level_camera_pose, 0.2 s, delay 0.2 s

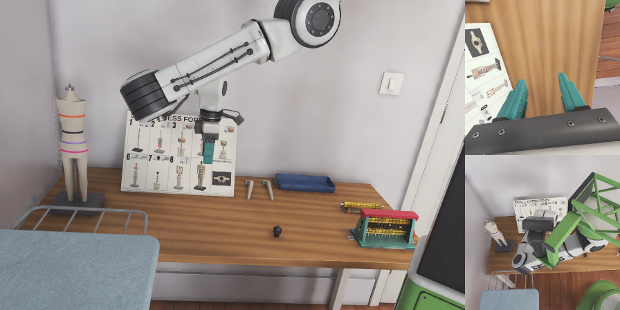R -33 455 1068, 0 100 0, 12 0 -99, 52. Base. Camera 683, 4 38 92, 99 -10 0
R492614517500600500512500401052 B500500500

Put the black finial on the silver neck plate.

R516628512499600500482500402052
